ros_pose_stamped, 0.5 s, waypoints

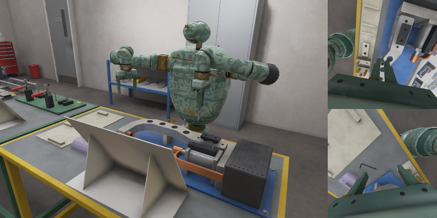R 418 -301 206, 0 0 -100, -87 50 0, 84. L 482 154 224, 0 -1 -100, 100 -6 0, 12. Base. Camera 1356 419 545, -83 -43 -36, -46 89 2
right_pose: {position: {x: 0.4183, y: -0.3014, z: 0.2064}, orientation: {x: -0.500, y: 0.866, z: 0.000, w: 0.001}}
right_gripper: {position: 0.0839}
left_pose: {position: {x: 0.4820, y: 0.1544, z: 0.2240}, orientation: {x: 0.729, y: 0.685, z: -0.003, w: 0.000}}
left_gripper: {position: 0.0122}
base: {forward: 0.0000, left: 0.0000, turn_left: 0.000}

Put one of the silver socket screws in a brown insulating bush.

right_pose: {position: {x: 0.4184, y: -0.3013, z: 0.2064}, orientation: {x: -0.500, y: 0.866, z: 0.000, w: 0.001}}
left_pose: {position: {x: 0.5529, y: 0.2563, z: 0.2099}, orientation: {x: 0.728, y: 0.685, z: 0.000, w: 0.001}}
left_gripper: {position: 0.0000}
base: {forward: 0.0000, left: -0.0001, turn_left: 0.000}
